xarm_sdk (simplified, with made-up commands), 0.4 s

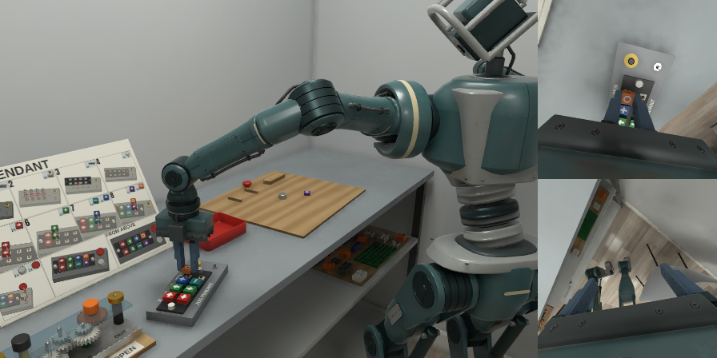R 358 -212 205, 0 0 -100, 0 -100 0, 110. L -38 710 55, 0 -1 -100, -41 -91 1, 20. Base. Camera -919 695 549, 93 -17 -33, -18 -98 0
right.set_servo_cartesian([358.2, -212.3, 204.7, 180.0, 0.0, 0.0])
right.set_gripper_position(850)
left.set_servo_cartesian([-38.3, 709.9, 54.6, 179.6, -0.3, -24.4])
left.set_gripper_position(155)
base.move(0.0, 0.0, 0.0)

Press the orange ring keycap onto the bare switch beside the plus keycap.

right.set_servo_cartesian([358.2, -212.2, 204.7, 180.0, 0.0, 0.0])
left.set_servo_cartesian([-38.2, 710.0, 45.3, 179.6, 0.2, -24.4])
left.set_gripper_position(3)
